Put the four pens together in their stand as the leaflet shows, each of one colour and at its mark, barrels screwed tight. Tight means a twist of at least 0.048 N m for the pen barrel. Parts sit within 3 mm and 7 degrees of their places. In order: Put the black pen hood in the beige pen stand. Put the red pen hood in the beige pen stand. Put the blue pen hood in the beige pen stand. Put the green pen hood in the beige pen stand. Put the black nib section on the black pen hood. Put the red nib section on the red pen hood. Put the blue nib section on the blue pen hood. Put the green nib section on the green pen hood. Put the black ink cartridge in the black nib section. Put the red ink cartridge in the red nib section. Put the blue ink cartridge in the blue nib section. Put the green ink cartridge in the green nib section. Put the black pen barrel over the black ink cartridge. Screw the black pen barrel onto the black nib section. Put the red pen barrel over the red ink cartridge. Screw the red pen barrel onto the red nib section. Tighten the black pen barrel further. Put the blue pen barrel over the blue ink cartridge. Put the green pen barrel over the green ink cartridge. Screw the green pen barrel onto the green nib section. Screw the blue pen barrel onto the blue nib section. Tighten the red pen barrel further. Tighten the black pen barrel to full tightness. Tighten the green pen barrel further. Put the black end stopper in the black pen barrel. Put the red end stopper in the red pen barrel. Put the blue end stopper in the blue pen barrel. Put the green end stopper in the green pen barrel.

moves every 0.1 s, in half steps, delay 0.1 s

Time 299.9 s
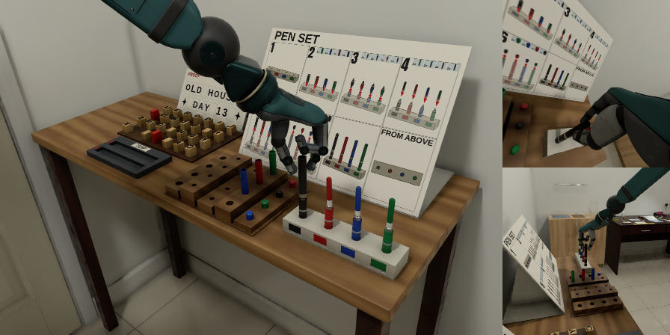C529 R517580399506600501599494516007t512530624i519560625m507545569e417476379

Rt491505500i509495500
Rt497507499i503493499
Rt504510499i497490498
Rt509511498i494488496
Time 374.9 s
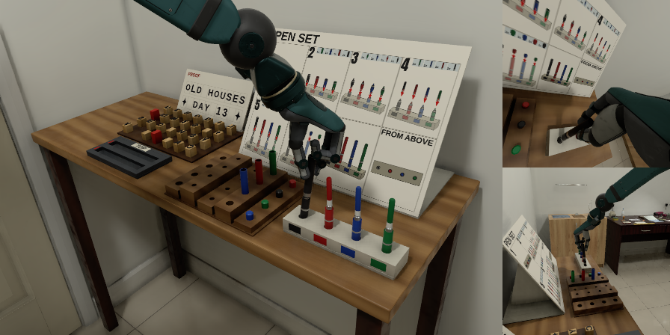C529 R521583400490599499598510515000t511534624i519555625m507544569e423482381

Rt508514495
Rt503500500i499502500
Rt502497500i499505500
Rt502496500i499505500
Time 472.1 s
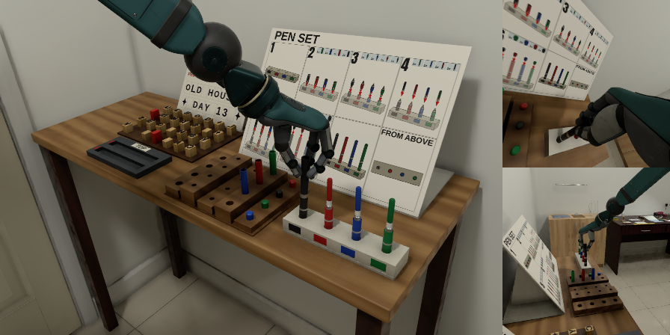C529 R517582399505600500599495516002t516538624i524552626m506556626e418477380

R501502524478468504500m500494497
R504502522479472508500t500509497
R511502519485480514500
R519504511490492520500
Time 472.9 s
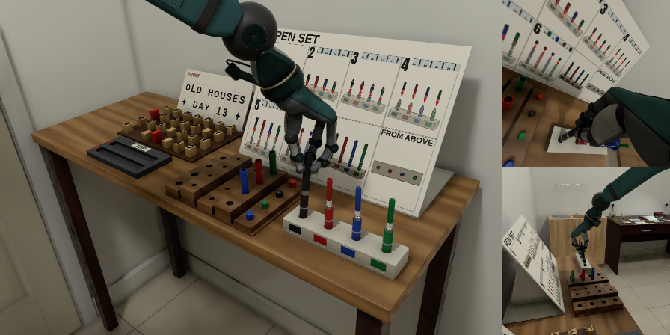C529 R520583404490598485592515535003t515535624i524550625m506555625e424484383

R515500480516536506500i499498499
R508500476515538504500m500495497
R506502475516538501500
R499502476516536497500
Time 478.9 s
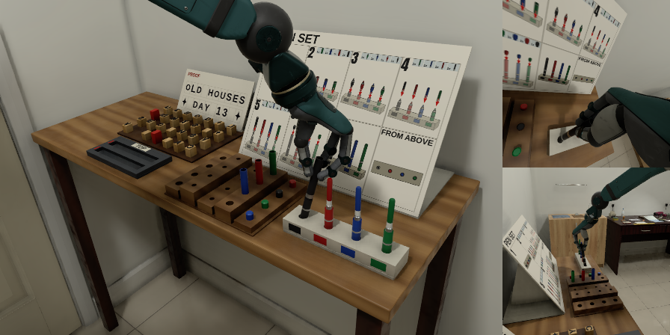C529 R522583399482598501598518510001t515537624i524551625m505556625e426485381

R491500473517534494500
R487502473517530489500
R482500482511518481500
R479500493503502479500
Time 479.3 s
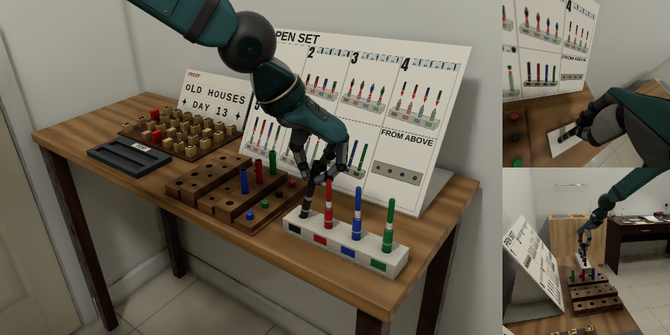C529 R520583396490598515599511490001t516537623i524552626m505555625e423482378

R484498503493486481500
R488498512486474485500
R491500518482470486500
R490500520481470489500t500510497m501495498
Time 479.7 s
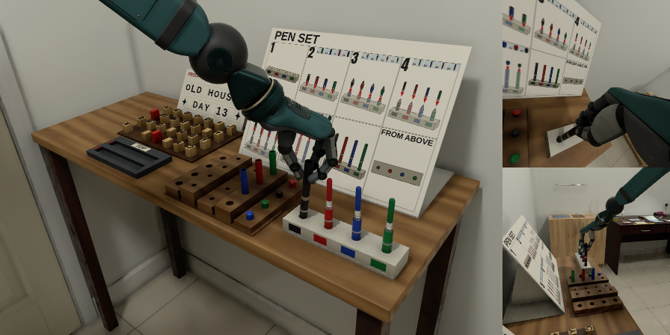C529 R518582397502600509600498502001t516538623i524552626m505556625e419478378

R493500521479470494500t499508498
R495500522479468497500
R498502523479468502500
R501502524478470506500i499497499
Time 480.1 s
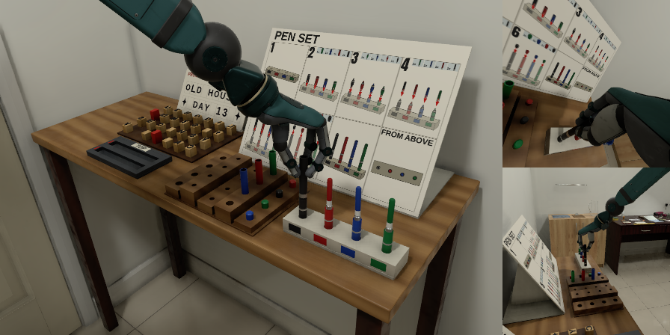C529 R516582401506600495597496525002t515537624i524552626m506557625e418477380

R504502522479470508500
R508504521481474511500
R517502512491492518500
R525502501502512523500t500510496i499497499m500494497
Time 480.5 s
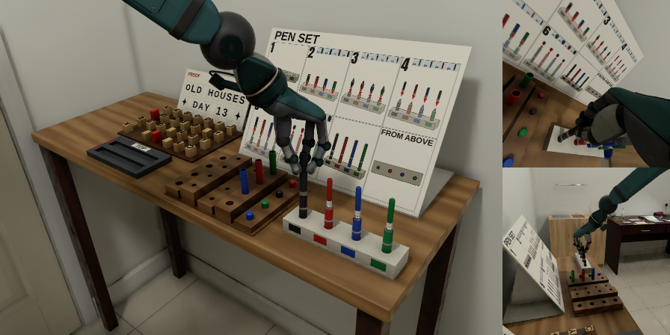C529 R517583404501598482590507543002t515537624i524552626m506556625e420479383

R527502491510526520500t501512495m500493497
R523500484513532514500t502515495
R517500481515536508500
R515500480516538506500m499494497
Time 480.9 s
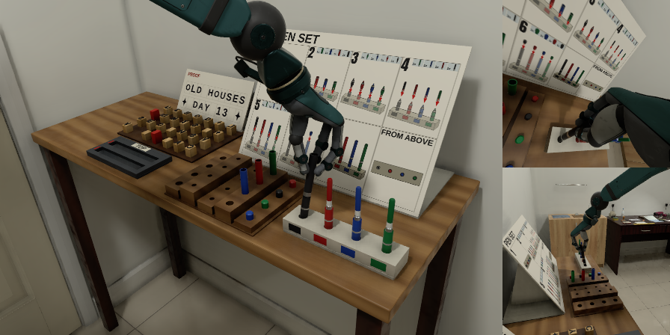C529 R521583402486598489595516528002t515536624i524551625m506556625e425485383

R509502478515538504500t501514495
R507502477516536501500
R499500476516536497500
R491500473516536492500
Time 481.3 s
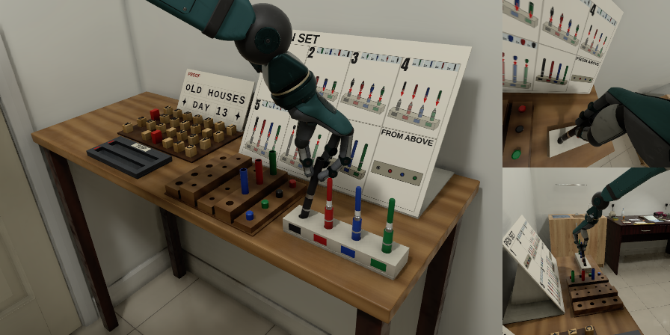C529 R522583399484598506599516502001t516537624i525552626m505556625e425484380

R485500474515530486500i498496499
R479500479513522480500
R480498492504502480500
R484498503493484481500i498494498
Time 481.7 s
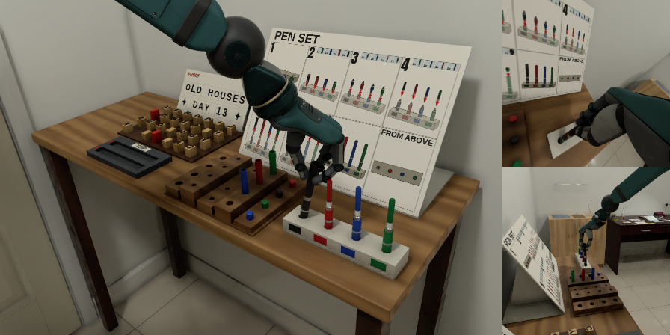C529 R519583396495599516599507489002t516538624i524553626m505556625e422480378

R489498514486474485500
R492498520483470488500
R493498521480470492500
R493498521479470493500
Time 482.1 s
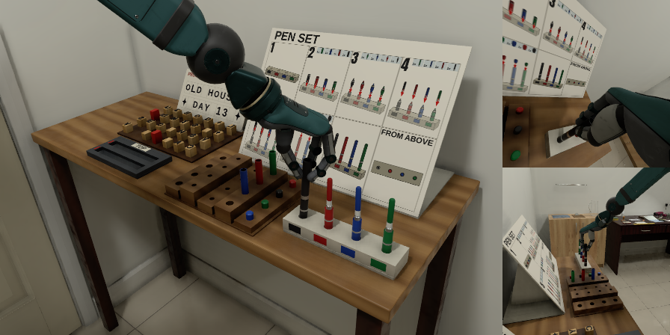C529 R517582398503600505600496508001t516538624i524552626m505556625e418477379

R493500523479468497500
R497500526479468502500
R501502524478470506500
R504502522479472508500
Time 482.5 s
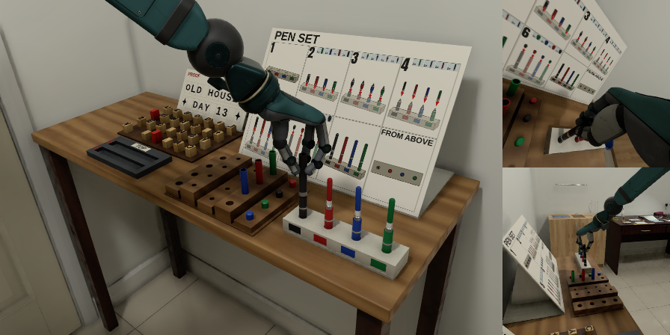C529 R517582402505599491595498531001t516538624i524552626m505556625e418477381

R511504517485480514500
R519504511492492520500t499510497i499496498m500494498
R522502500501508520500t500511496i499496498m500494497
R524500490509524518500t500513495
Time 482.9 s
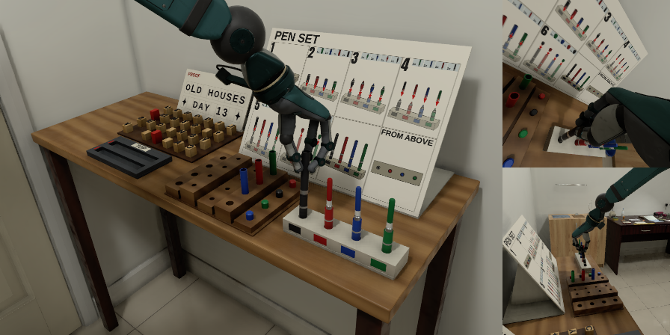C529 R518583404496598482590511541002t515536624i524551625m505555625e422481383

R523500484513532514500t500514495
R522500481514536511500i500498499
R514502478516536506500
R508502476516536501500
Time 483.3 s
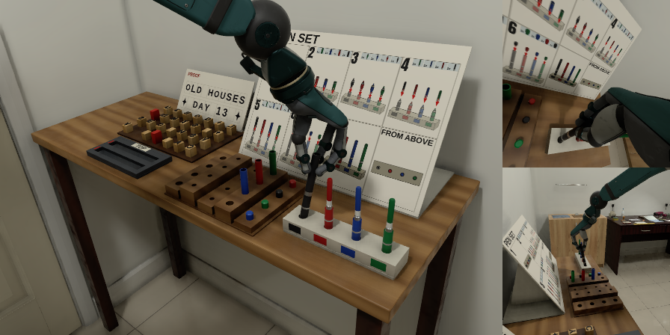C529 R522583402483598493596518522002t515536624i524550625m505555625e426485382

R504500476517536498500
R500502478517534498500
R498502483511524499500
hold
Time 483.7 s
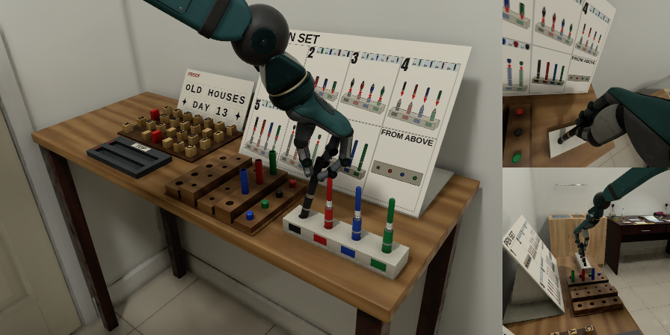C529 R522583398484598507599516501001t515537623i525551625m505556625e425484380

hold
hold
R494502487506514495500
R488502479513524489500
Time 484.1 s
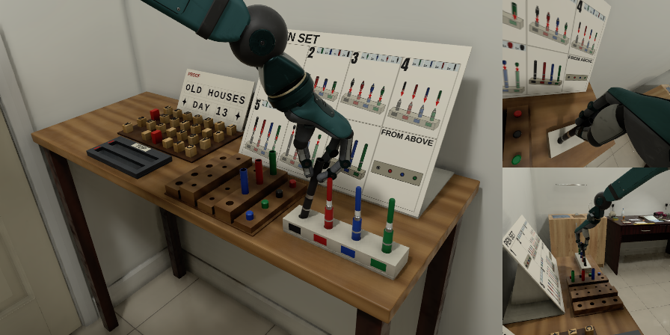C529 R522583397486598511599515496001t515538623i525551625m505556625e424483379

R481500483511516481500
R479500493503502479500
R482500504494486478500
R486498513486476485500
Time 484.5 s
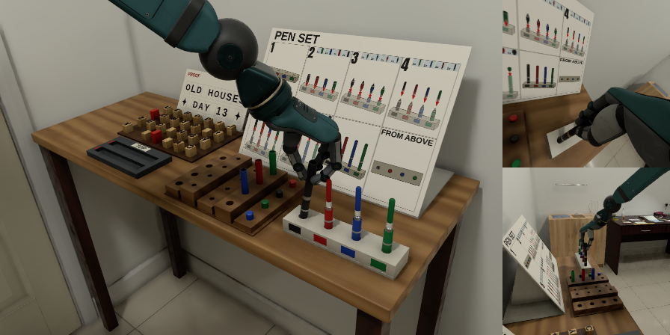C529 R519582396498599515600503492001t515538623i525552625m505556625e420479378

R489498519481470489500
R493498521480468490500t500509497i498497499
R494500521479468493500t500507498m501494498
R495502522479470497500
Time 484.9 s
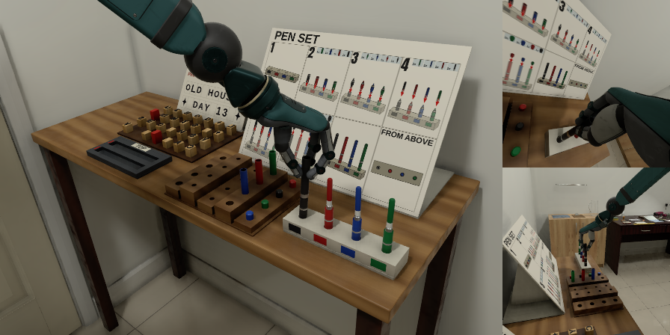C529 R517582399505600500598495517001t515538623i525552626m505557625e418477380

R498504523479470502500
R501504524480470505500i499497499
R504504522480472510500
R508504521482474513500
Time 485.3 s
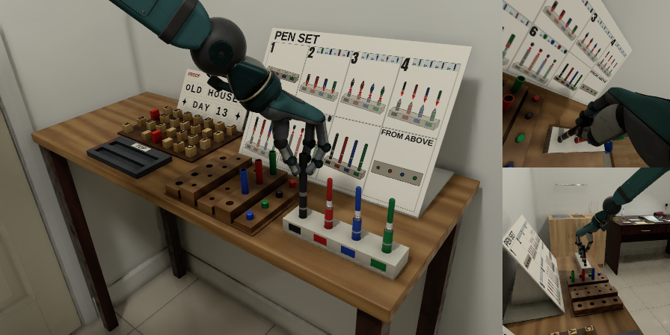C529 R517583403505599488593500536002t515537624i525552626m506557626e418478382

R516502510491492518500
R522502500502512521500t501510496
R525502492510526520500t501513496m499493497
R524500486513532514500t501515495i499497499
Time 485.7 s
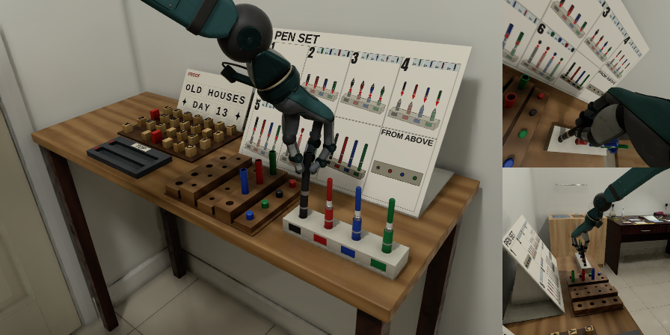C529 R519583404492598484592514538002t515536624i524551625m506555625e423482383

R517500481515536508500
R514500478516536506500
R509500478515538504500t501514495
R505500478516536501500
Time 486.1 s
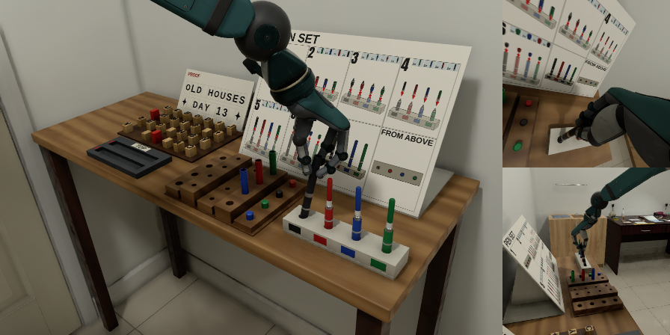C529 R522583400483599497597517516001t515537624i524551625m505555625e426485382

R497500475516536497500
R491500473516534492500
R485500474515530486500
R481500478513522480500
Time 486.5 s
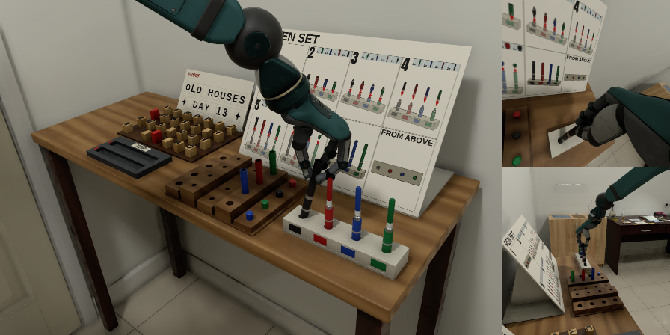C529 R521583397487598512599513495001t516538624i525552626m505555625e424483379

R480498492504502480500
R485498505491484482500
R489498514484474486500
R489498519482470486500
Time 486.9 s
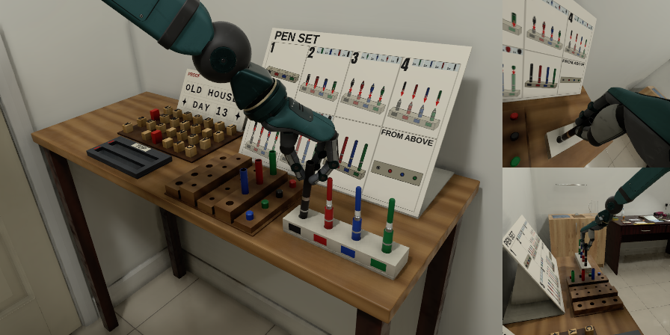C529 R518582396500599512600500497001t516538624i525552626m505555625e419478378

R491498522480468490500t500508497i499497499m501495497
R493500523479468494500
R496502524479470499500
R498502523479470502500
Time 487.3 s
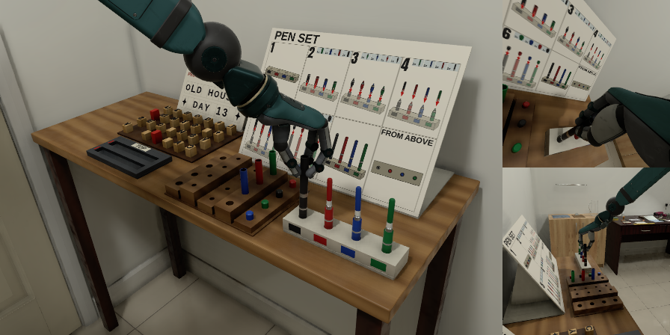C529 R517582400505600498598495520002t516538623i525552626m506556625e418477380

R500500522478470504500
R503502521479470508500
R511502519485480514500
R518504514492492520500
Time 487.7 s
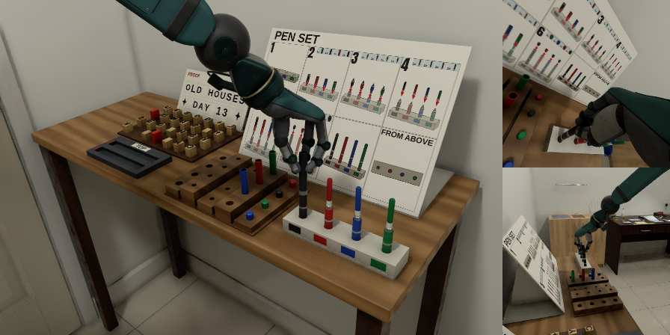C529 R517582403503599484592503540002t516537623i525552626m506556625e419478382

R521502501502508521500
R522500491509524518500t500512496m499494497
R523500482513532514500t501514495
R519500480516536510500t501515495
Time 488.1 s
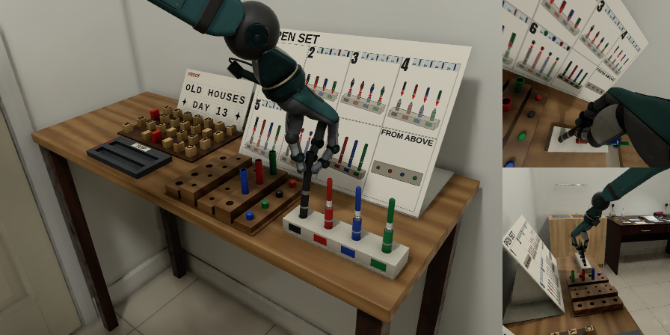C529 R521583403487598488594516530002t515536624i525551625m505555624e425484383

R512502479516536506500
R507502477515536504500i499497499
R501502475515536499500t501513496
R498502474516536497500
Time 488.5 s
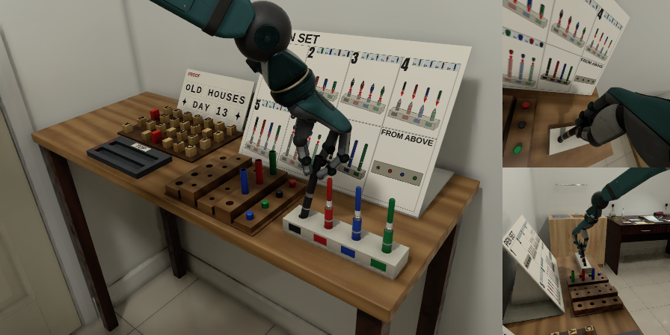C529 R522583399483598503598517508001t516538623i525552626m505556625e426485380

R491502473517536494500
R490502474516532492500
R491502482510520493500
R497502490505508496500
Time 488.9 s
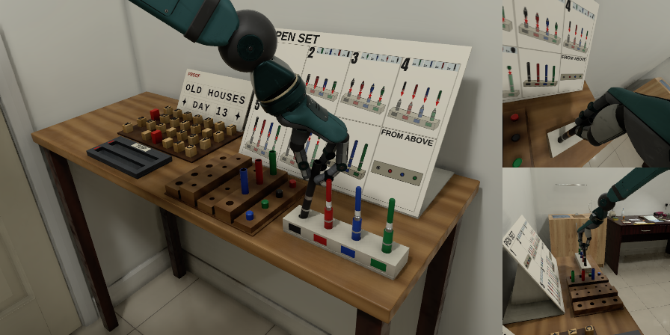C529 R520583396489598515599513490001t516538624i525552626m505556625e423482378

R499502494
hold
hold
R496502497499500494500
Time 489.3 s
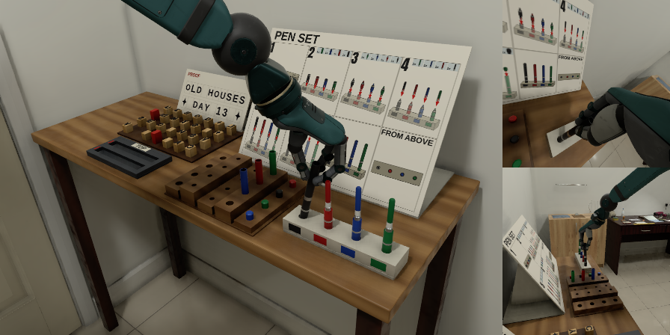C529 R520582395490598516599512489001t516538624i525552626m505556625e422481378

R488500499499496485500
R482498504495488480500
R486498511489478481500t499511496i498495498m500493497
R489500519482470486500
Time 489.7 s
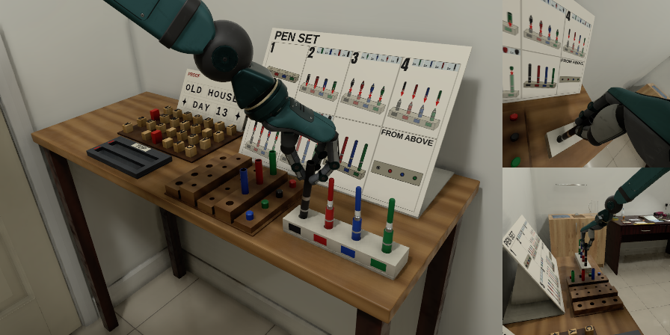C529 R518582396500599513600501494000t516539623i525552626m505556625e419478378

R491500522481468489500
R493500521480470492500t499509497i498496499m501494498
R494500521480470496500t499507498i498497499m501495498
R498502523479468502500
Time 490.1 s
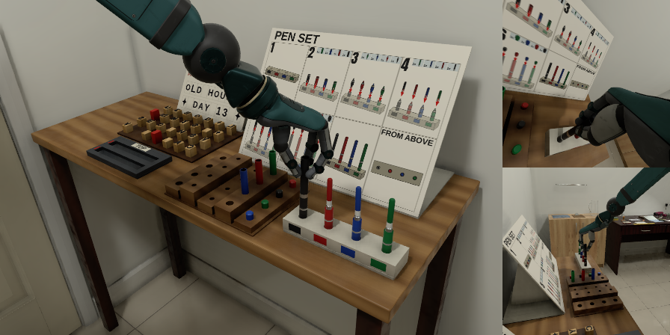C529 R517582399506600500598494517001t516538624i525552626m506557625e418477380

R501504524478468504500
R504504522478470506500
R506504522480472510500
R512502516487484515500
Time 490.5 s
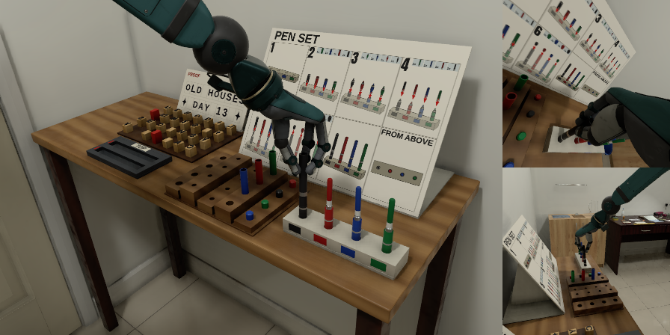C529 R517583403504599486592502539002t515537624i524552626m506557625e419478382

R523502507499504521500
R527500496508522521500t500511496i499497499m500493497
R525498488513530518500t501514495
R520498481514534511500
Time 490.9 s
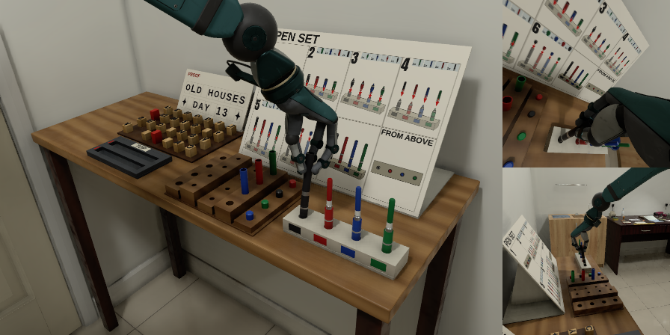C529 R520583403488598487593516532002t514536624i524551625m506556625e425484383

R515500480515536508500t502515495
R509500478515536504500t502514495m499493496
R507500477516536501500
R499500476517538498500
